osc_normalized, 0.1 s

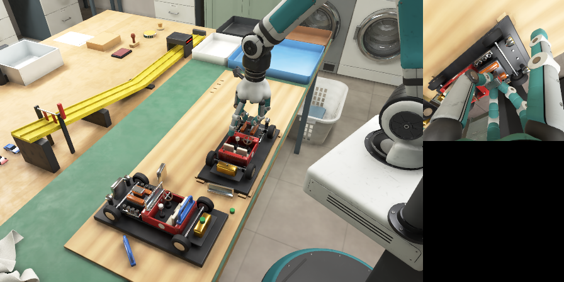R 459 75 111, 0 0 -100, -92 -39 0, 15, tips 0 -15 146, 97 -31 142, 9 13 146, -9 13 146, -89 -29 145. Base. Camera -86 715 730, 57 -50 -65, -66 -75 0

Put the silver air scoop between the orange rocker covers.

[-0.004, 0.003, -0.012, -0.019, -0.001, 0.014, 0.99, 0.000, 0.000, 0.000, 0.000, 0.000, 0.000, 0.000, 0.000, 0.000, 0.000, 0.000, 0.000, 0.000, 0.000, 0.000, 0.000, 0.000, 0.000]
